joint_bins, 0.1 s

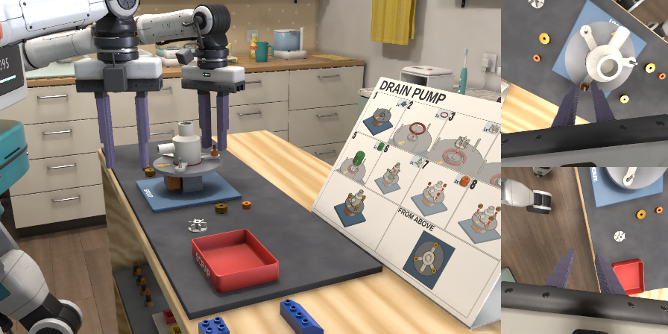R joints 119 52 -101 102 -71 98 -41, 441 -264 158, 0 0 -100, 100 0 0, 44. L joints 102 -11 -93 29 -80 98 -79, 580 -19 115, 0 0 -100, -87 50 0, 27. Torso joints 307. Camera 613 -1081 416, 4 95 -32, 100 -4 0

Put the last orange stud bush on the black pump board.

128 128 128 128 128 128 128 88 127 130 128 131 128 127 130 54 128
